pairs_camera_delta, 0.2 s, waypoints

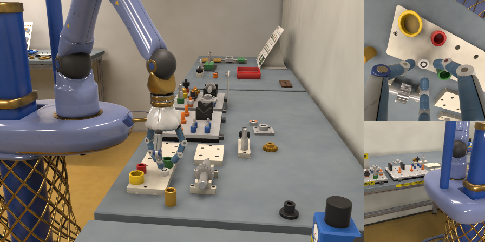R -47 101 1025, 1 95 30, 22 -29 93, 39, tips 0 -28 147, 24 13 146, -24 14 146. Base. Camera 446, -1 -95 -30

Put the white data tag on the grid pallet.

position x=+0 y=+5 z=+2 grip=+1 thumb thumb_x=+0 thumb_y=+0 thumb_z=+0 index index_x=+0 index_y=+0 index_z=+0 middle middle_x=-1 middle_y=+0 middle_z=+0 | base forward=+0 left=+0 turn_left=+0.0
